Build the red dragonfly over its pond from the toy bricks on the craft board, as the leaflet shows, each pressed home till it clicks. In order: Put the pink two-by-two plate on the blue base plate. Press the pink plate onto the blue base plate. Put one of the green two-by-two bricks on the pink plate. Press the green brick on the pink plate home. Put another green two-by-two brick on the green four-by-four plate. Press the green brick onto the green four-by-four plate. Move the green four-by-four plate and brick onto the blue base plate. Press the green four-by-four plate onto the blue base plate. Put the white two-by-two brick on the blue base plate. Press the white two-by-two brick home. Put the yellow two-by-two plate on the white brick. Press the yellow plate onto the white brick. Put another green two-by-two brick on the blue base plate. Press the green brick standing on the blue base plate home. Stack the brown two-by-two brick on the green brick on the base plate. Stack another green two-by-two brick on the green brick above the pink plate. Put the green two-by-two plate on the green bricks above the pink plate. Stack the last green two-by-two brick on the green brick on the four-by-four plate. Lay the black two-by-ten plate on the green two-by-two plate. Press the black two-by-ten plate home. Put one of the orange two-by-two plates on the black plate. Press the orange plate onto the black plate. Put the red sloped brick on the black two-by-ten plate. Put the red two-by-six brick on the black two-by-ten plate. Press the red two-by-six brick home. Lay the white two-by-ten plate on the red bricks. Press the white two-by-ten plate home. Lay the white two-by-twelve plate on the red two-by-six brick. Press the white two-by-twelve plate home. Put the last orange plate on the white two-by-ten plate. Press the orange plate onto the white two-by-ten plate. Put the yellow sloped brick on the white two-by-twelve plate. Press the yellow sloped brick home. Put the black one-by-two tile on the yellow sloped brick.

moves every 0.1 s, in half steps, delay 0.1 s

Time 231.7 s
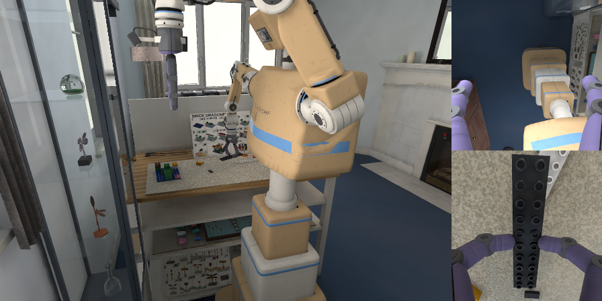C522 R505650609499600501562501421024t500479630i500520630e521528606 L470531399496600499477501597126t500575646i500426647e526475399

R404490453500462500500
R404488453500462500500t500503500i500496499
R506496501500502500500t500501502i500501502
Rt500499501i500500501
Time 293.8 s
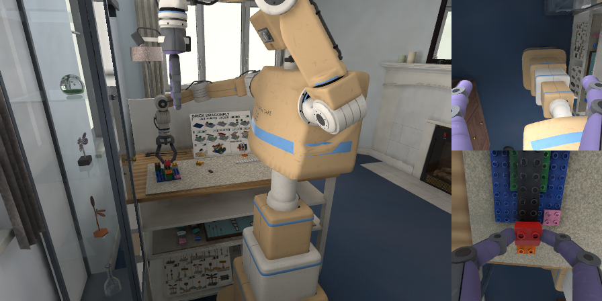C522 R420636560498600500595501530025t500480645i500522646e471549569 L472531400496600499477501597126t500575646i500426647e528475400

R505496495502500500500
R503500493505502497500
R503514493
R503528495t500523490i500464481
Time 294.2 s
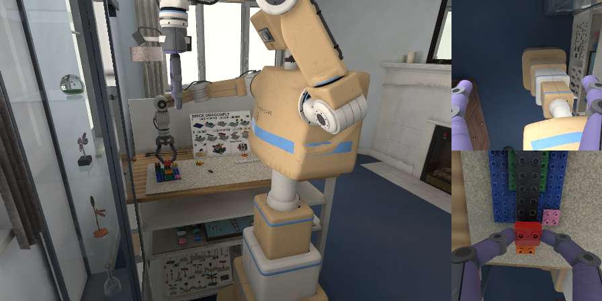C522 R420636559500600502596500529025t500480645i500522646e470549568 L472530400496600499477501597126t500575646i500426647e528475400

R504528499
R504516501
R504504499
hold
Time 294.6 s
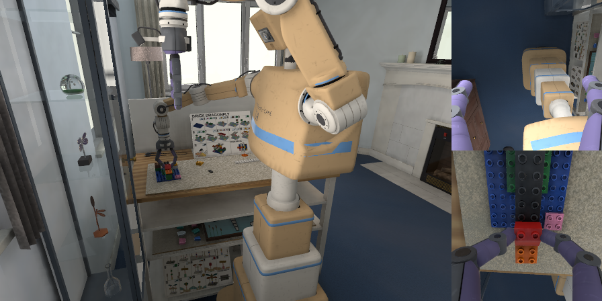C522 R420642559500600503596499529025t500480645i500522646e469552565 L472530400496600498477501597126t500575646i500426647e528475400

hold
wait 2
R505496497
R507496496e497494496
hold
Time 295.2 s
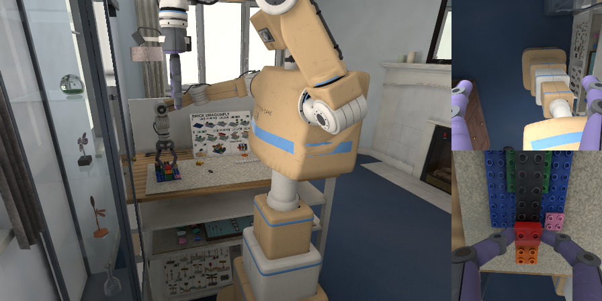C522 R420642559500600503596499529025t500480645i500522646e469552565 L472530400496600499477501597126t500575646i500426647e528475400

hold
hold
R504498499
R504500497
R504502497
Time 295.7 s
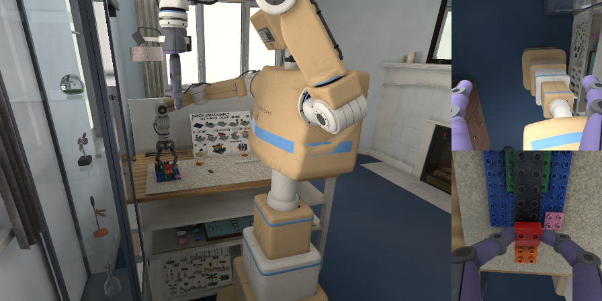C522 R420642559500600502596499529025t500480645i500522646e469552565 L472530400496600499477501597126t500575646i500426647e528475399

R504506497
R504508497
R504512497
R504514497
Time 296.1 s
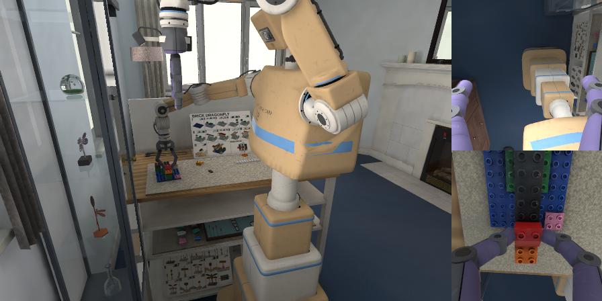C522 R420642559500600503596500529025t500481645i500522646e469552565 L472530400496600499477500597126t500575646i500426647e528475400

R504516497t500524489i500465483
hold
R506516499
hold
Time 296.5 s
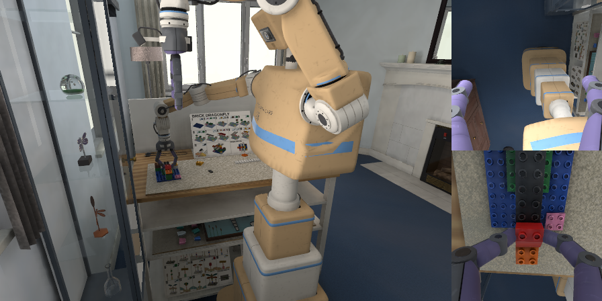C522 R420642559500600503596500529025t500482644i500523645e469552564 L472531399496600499477500597126t500575646i500426647e528475400

hold
R506506499
R506496499
R505496497
R505498495
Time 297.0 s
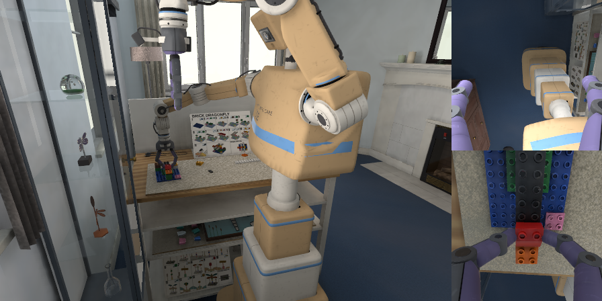C522 R420642559500600503596499529025t500482645i500523645e469552564 L472531400496600499477501597126t500575646i500426647e528475400

R505502495
R505506495
R505508495
R505512495
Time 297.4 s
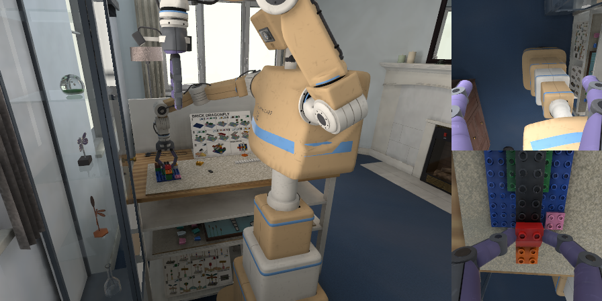C522 R420642559500600503596499529025t500482644i500523645e469552564 L472530400496600499477500597126t500575646i500426647e528475399

R505516497
R505518497
hold
hold
